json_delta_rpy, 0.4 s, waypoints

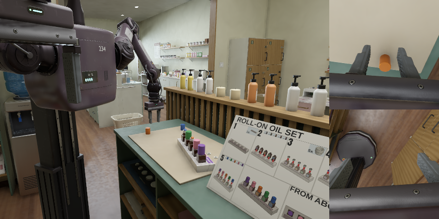R 402 -400 426, 0 0 -100, 0 -100 0, 110. L 72 531 114, 0 0 -100, -53 -85 0, 45. Base. Camera 666 -571 478, -42 88 -23, 90 43 -1

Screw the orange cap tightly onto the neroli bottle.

{"right": {"position": {"x": 0.5, "y": 0.2, "z": 0.1}}, "left": {"position": {"x": -70.3, "y": 30.6, "z": -27.8}, "rotation": {"roll": 0.2, "pitch": -0.1, "yaw": 16.0}}}
